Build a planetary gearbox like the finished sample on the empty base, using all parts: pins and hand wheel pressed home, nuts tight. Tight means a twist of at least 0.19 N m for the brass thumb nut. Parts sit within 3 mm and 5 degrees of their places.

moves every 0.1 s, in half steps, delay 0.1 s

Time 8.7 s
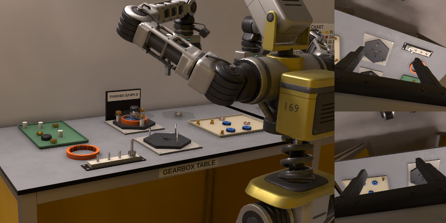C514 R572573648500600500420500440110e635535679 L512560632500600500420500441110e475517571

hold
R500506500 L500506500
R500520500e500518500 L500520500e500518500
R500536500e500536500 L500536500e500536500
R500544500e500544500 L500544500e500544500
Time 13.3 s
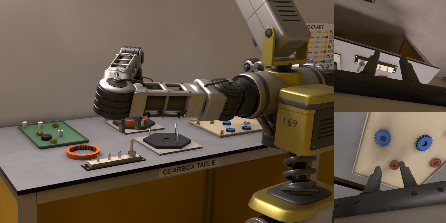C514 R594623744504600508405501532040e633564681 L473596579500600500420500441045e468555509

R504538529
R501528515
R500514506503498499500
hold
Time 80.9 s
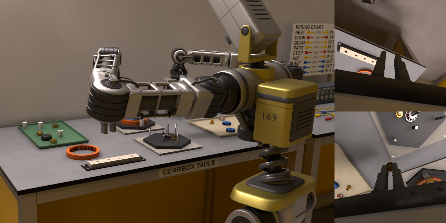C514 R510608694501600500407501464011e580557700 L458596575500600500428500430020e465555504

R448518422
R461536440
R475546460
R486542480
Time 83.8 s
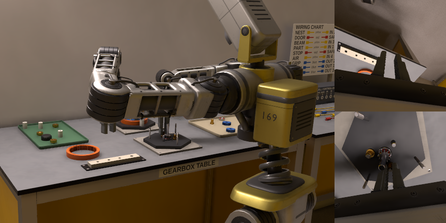C514 R500627677501600500407501464011e569567695 L458596575500600500428500430020e465555504

hold
hold
hold
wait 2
R500478500
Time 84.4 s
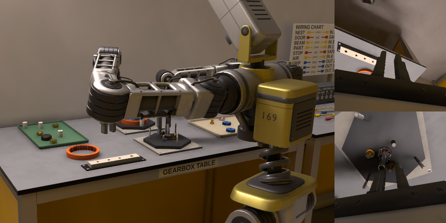C514 R500627677501600500407500464022e569567695 L458596575500600500428500430020e465555504

R503452503
R510432512500506500500
R520428525500512500500
R538444547500514500500
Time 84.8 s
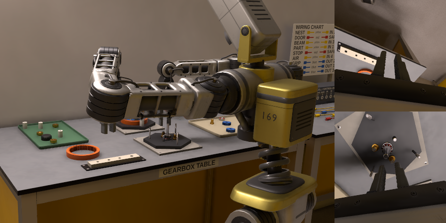C514 R502615680500600500405500468022e572561697 L458596575500600500428500430020e465555504

R554466566500514500500
R565486576498516499500
R566500579500516500500
R564510578500516500500
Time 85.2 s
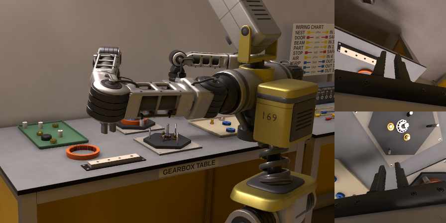C514 R513610693500600500403500477022e582559701 L458596575500600500428500430020e465555504

R564514578500516500500
R564516578500516500500
R564518578500516500500
R564516578500516500500e551500502
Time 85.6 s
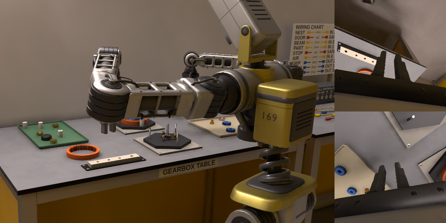C514 R527613710500600500401500489022e597561703 L458596575500600500428500430020e465555504

R564516578501516498500e546498498
R564516578500514500500
R562520577500514500500
R563522576500516500500
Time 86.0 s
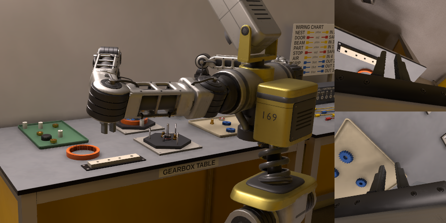C514 R542617730500600499400500502022e609562703 L458596575500600500428500430020e465555504

R560524572501516498500
R551528562503514499500
R540530547502510501500
R527530530500508500500
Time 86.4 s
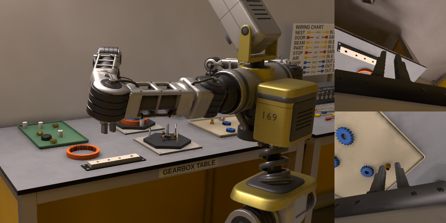C514 R553624743500600499401500512022e612564702 L458596575500600500428500430020e465555504

R513524516500506500500
R502516505
hold
R500500500
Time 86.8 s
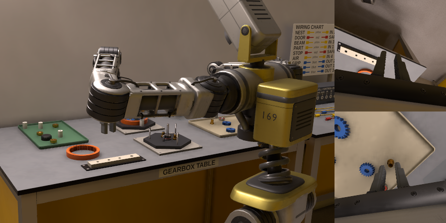C514 R555627745500600499401500515022e612565702 L458596575500600500428500430020e465555504

hold
R500500500
R500506500
R500514500
R500520500
R498522499
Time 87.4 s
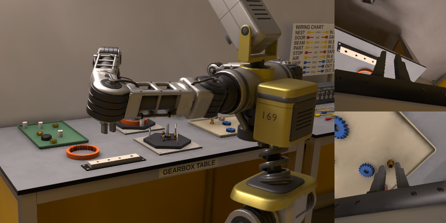C514 R555629745500600499401500515022e612566702 L458596575500600500428500430020e465555504

R498514499
R500504500
hold
R500500500503500499478
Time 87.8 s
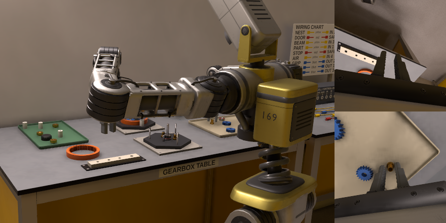C514 R555631745500600500401500515022e612567702 L458596575500600500428500430020e465555504

hold
R500500500500500500500
hold
hold
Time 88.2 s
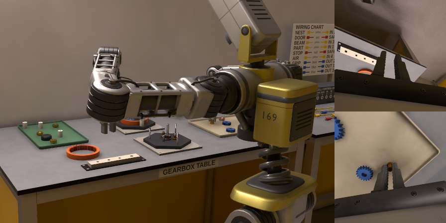C514 R555631745500600500401500515011e612566702 L458596575500600500428500430020e465555504

R500500500
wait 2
R500484500
R497468497
R486452482
R473448460
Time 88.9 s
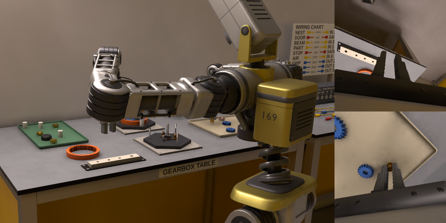C514 R554627744500600500401500515011e613565702 L458596575500600500428500430020e465555504

R457452439
R448460424e488480504
R442466418
R440470415
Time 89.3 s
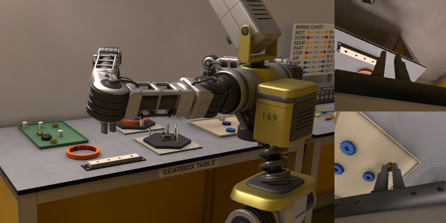C514 R545617731500600501401500515011e611561703 L458596575500600500428500430020e465555504

R440474415
R440476415
R439476412
R439476412
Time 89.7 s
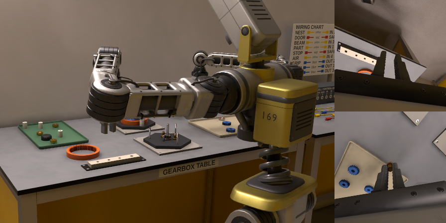C514 R533612714500600501401500515011e605560703 L458596575500600500428500430020e465555504

R440476415
R440476415
R440476415e431484491
R440476415e432480487
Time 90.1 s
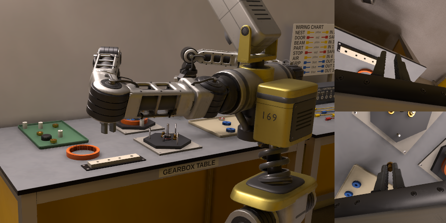C514 R521607695500600500401500515011e592558703 L458596575500600500428500430020e465555504

R439484414
R439496412
R444516418
R451538428
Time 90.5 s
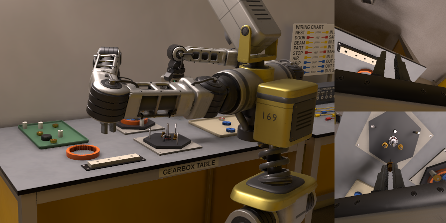C514 R506604674501600500401500515011e572555697 L458596575500600500428500430020e465555504

R464556450
R479562471
R492554486
R498538495
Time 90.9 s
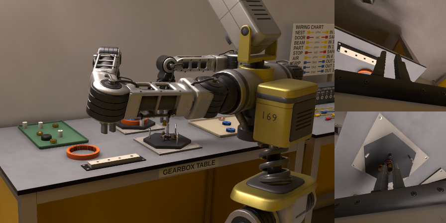C514 R500614665501600500401501515011e566560694 L458596575500600500428500430020e465555504

R500522500
R499510502
hold
hold
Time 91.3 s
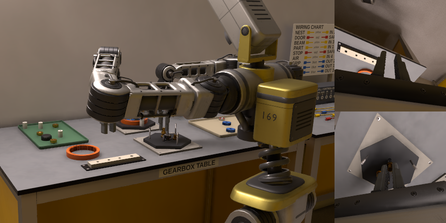C514 R500620664500600500401500515011e565563694 L458596575500600500428500430020e465555504

hold
R501504496
R503508497
R503508499
R500506500498504499500
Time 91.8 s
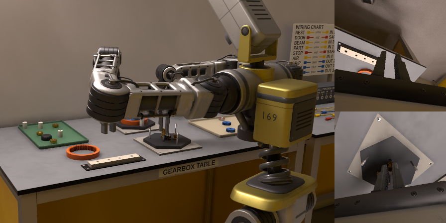C514 R500621664500600500401500515011e565563694 L458596575500600500428500430020e465555504

R500508500498516499500
R500508500500524500500
R500504500500506500500
R501504498500482500500
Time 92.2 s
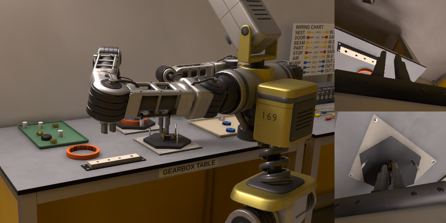C514 R500622664500600500403500525011e565564694 L458596575500600500428500430020e465555504

R501504498500480500500
hold
R500502500
hold
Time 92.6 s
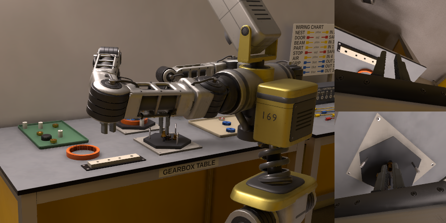C514 R500622664500600500401500515011e565564694 L458596575500600500428500430020e465555504

R500502500
R500512500
R500522500
R500524500
R500520500
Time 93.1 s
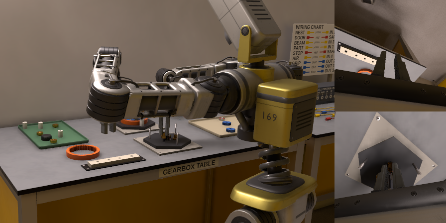C514 R500625664500600500401500515011e565566694 L458596575500600500428500430020e465555504

R500510500
hold
hold
R500500500500500500510
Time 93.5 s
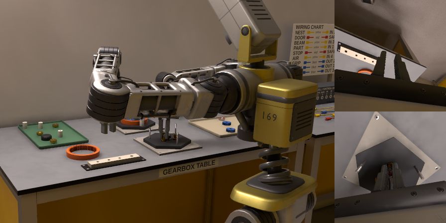C514 R500627664500600500401500515011e565567694 L458596575500600500428500430020e465555504

R500500500500500500508
hold
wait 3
R500490500
R500480500
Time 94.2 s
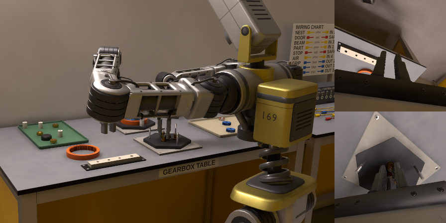C514 R500627664500600500401500515019e565566694 L458596575500600500428500430020e465555504

R500468500
R500458500
R504440501500504500500
R509424505500508500531
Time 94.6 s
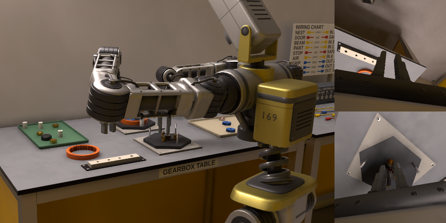C514 R500619664500600500401500515019e566562694 L458596575500600500428500430020e465555504

R521414517500510500500
R538416530500512500500
R558438544500512500500
R574468554500512500500e584480528
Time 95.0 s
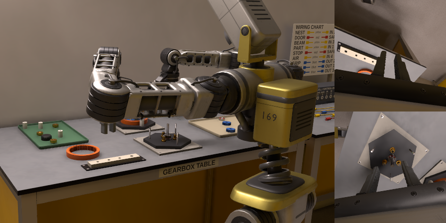C514 R506602669500600500403500523050e574554698 L458596575500600500428500430020e465555504

R580498559500512500500
R582518559499512497500
R582528559499512497500
R581534561500512500500
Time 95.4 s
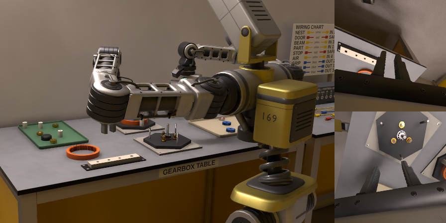C514 R523602681500600499405500532050e595555703 L458596575500600500428500430020e465556504

R580536559500512500500
R580536559501512498500
R580536559501512498500
R580534559500512500500
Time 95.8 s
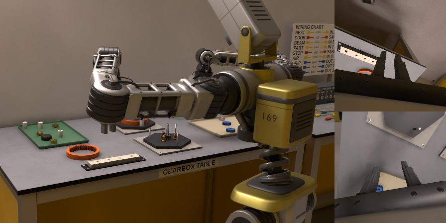C514 R539609693500600500408500539050e610559703 L458596575500600500428500430020e465556504

R580534559500512500500
R578536560500512500500e573502477
R576540559501512498500
R574542554501512498500
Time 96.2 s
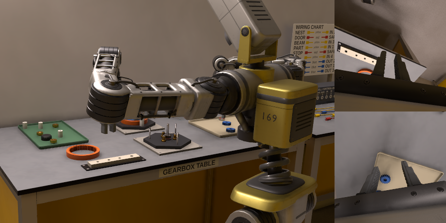C514 R558617708499600499413500549050e631561697 L458596575500600500428500430020e465555504

R564544546500512500500
R550542536500510500500
R532536523
R515528512502504501500
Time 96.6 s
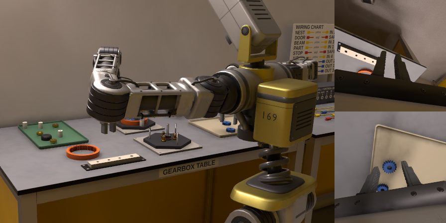C514 R570627717500600499417500555050e638563694 L458596575500600500428500430020e465555504

R507516505
hold
R500500500
hold
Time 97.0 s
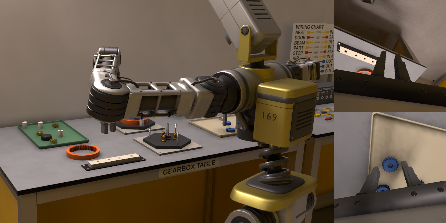C514 R571630718499600500417499556050e639563693 L458596575500600500428500430020e465555504

hold
R500506500
R498512499499500497500
R498518499
R500518500
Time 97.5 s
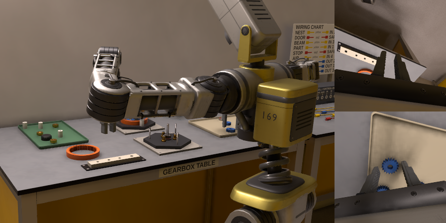C514 R571632718501600499417501556050e638563694 L458596575500600500428500430020e465555504

R500512500
R500504500
hold
R500500500500500500460
R500500500500500500460
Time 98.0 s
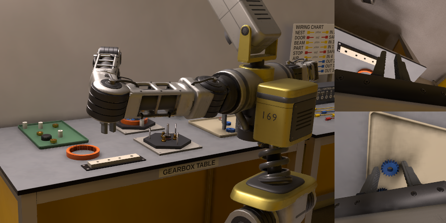C514 R571633718501600500417501556050e638564694 L458596575500600500428500430020e465555504

R500500500500500500460
R500500500500500500490
R500500500500500500490
R500500500500500500490
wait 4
R500484500
R497468497500502500500
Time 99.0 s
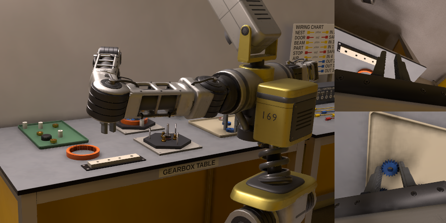C514 R571633718501600499417501556038e638564694 L458596575500600500428500430020e465555504

R483456478500506500500
R466454455500512500500
R449460433500516500500
R438472421500516500500
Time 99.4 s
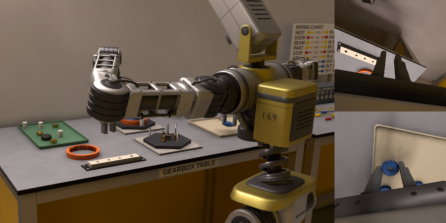C514 R566624711500600500421500561038e635563695 L458596575500600500428500430020e465555504

R429480417500516500500e442496527
R425486417498518499500e427492530
R421488422498520499500e415500527
R416488429500520500500e407500524
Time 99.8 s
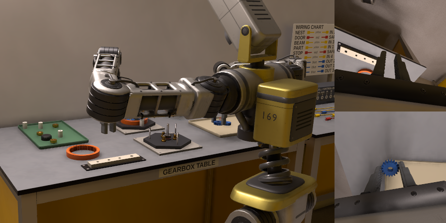C514 R551620693501600500430501571038e620562701 L458596575500600500428500430020e465555504

R409488435499518502500
R404490442499518502500
R402494449500518500500
R401496456500518500500
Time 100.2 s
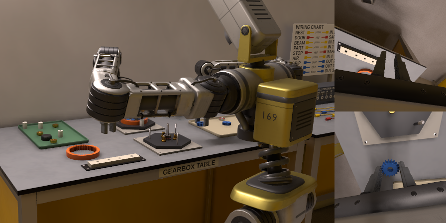C514 R531618679501600499440501580038e596562703 L458596575500600500428500430020e465555504

R409504463499516502500
R425512471499514502500
R449520483501510503500
R471522491501506503500
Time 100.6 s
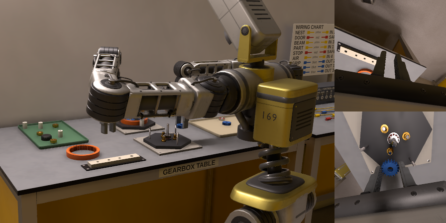C514 R514619672501600499450501586038e579564700 L458596575500600500428500430020e465555504

R491518496
R498510499500502500500
hold
hold
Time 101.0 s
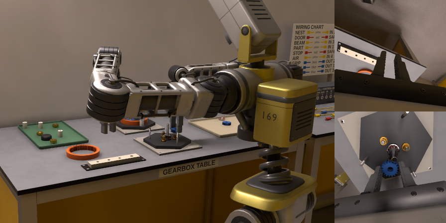C514 R511622671500600500452501588038e578565699 L458596575500600500428500430020e465555504

hold
R500508500500498500500
R498514499
R498514499
R498510499
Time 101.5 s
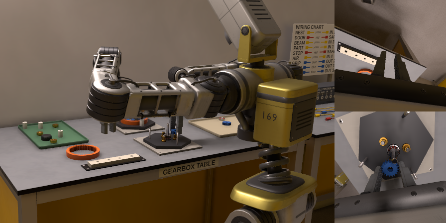C514 R511624671501600500451501587038e577566699 L458596575500600500428500430020e465555504

R500508500500506500500
R500508500500510500500
R500504500500502500500
R500500500500492500500
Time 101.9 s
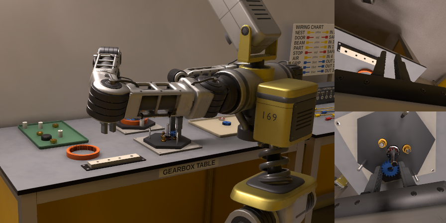C514 R511626671501600499455501589038e577567699 L458596575500600500428500430020e465555504

R500500500500492500500
hold
hold
R500504500
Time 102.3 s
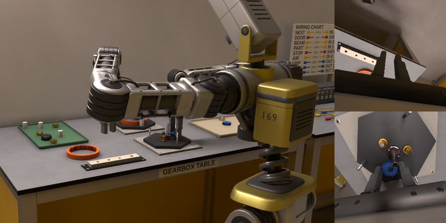C514 R511626671501600500451501587038e577567699 L458596575500600500428500430020e465555504

R500510500
R500512500
R500510500
hold
